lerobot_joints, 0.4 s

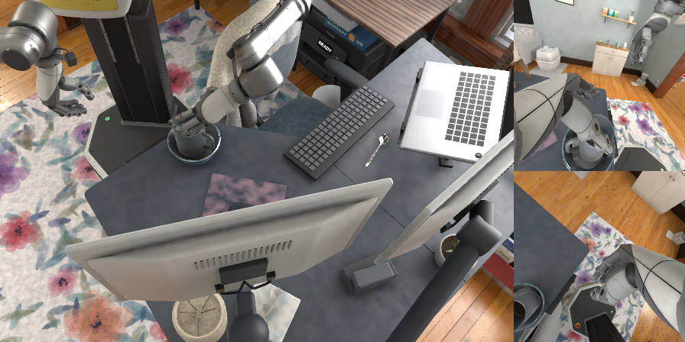R joints 97 30 -77 103 -86 88 -43, 439 86 256, -34 39 -85, 62 -59 -52, 20, tips 16 33 135, 25 69 135, 7 69 135, -12 69 131. L joints -15 76 13 127 123 -57 2, 395 331 191, -35 -63 -69, -86 50 -3, 104, tips 9 10 133, 25 -110 136, 6 -112 135, -11 -112 132. Torso joints 754. Camera 1067 512 1095, -48 1 -88, -5 100 3
{"right_j1.pos": 96.7, "right_j2.pos": 30.5, "right_j3.pos": -77.1, "right_j4.pos": 102.8, "right_j5.pos": -86.5, "right_j6.pos": 87.6, "right_j7.pos": -43.2, "right_grip.pos": 19, "right_thumb_x.pos": 15.6, "right_thumb_y.pos": 32.9, "right_thumb_z.pos": 134.5, "right_index_x.pos": 25.1, "right_index_y.pos": 68.9, "right_index_z.pos": 135.1, "right_middle_x.pos": 6.9, "right_middle_y.pos": 69.4, "right_middle_z.pos": 135.3, "right_ring_x.pos": -11.5, "right_ring_y.pos": 68.9, "right_ring_z.pos": 131.3, "left_j1.pos": -15.1, "left_j2.pos": 75.6, "left_j3.pos": 12.5, "left_j4.pos": 126.7, "left_j5.pos": 122.8, "left_j6.pos": -57.5, "left_j7.pos": 2.3, "left_grip.pos": 100, "left_thumb_x.pos": 8.8, "left_thumb_y.pos": 9.6, "left_thumb_z.pos": 133.2, "left_index_x.pos": 24.6, "left_index_y.pos": -109.9, "left_index_z.pos": 135.6, "left_middle_x.pos": 6.2, "left_middle_y.pos": -111.6, "left_middle_z.pos": 135.4, "left_ring_x.pos": -11.0, "left_ring_y.pos": -111.7, "left_ring_z.pos": 131.5, "t1.pos": 754.4}

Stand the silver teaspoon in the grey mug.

{"right_j1.pos": 96.7, "right_j2.pos": 30.5, "right_j3.pos": -77.1, "right_j4.pos": 102.8, "right_j5.pos": -86.5, "right_j6.pos": 87.6, "right_j7.pos": -43.2, "right_grip.pos": 20, "right_thumb_x.pos": 15.1, "right_thumb_y.pos": 32.8, "right_thumb_z.pos": 134.5, "right_index_x.pos": 25.1, "right_index_y.pos": 68.9, "right_index_z.pos": 135.1, "right_middle_x.pos": 6.9, "right_middle_y.pos": 69.2, "right_middle_z.pos": 135.3, "right_ring_x.pos": -11.5, "right_ring_y.pos": 69.0, "right_ring_z.pos": 131.3, "left_j1.pos": -15.1, "left_j2.pos": 75.5, "left_j3.pos": 12.5, "left_j4.pos": 126.7, "left_j5.pos": 122.7, "left_j6.pos": -57.5, "left_j7.pos": 2.3, "left_grip.pos": 79, "left_thumb_x.pos": 9.1, "left_thumb_y.pos": 10.2, "left_thumb_z.pos": 132.5, "left_index_x.pos": 18.3, "left_index_y.pos": -112.3, "left_index_z.pos": 134.7, "left_middle_x.pos": 5.6, "left_middle_y.pos": -59.0, "left_middle_z.pos": 108.3, "left_ring_x.pos": -12.6, "left_ring_y.pos": -59.9, "left_ring_z.pos": 113.7, "t1.pos": 754.4}
